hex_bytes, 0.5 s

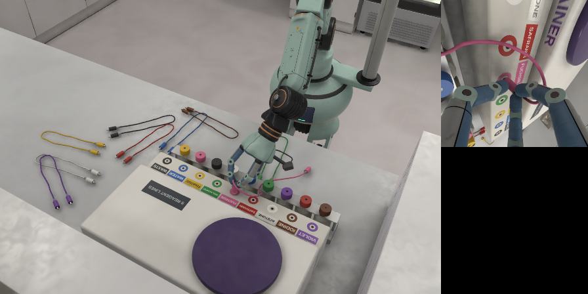R 53 876 756, -50 77 -40, -65 -64 -41, 9, tips 0 -18 146, 8 5 144, -8 7 144. Base. Camera 1027, 1 70 71, 100 -1 0

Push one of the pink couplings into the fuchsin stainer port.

8007ED812800800800FFF8008008008157FE807800800800800800800
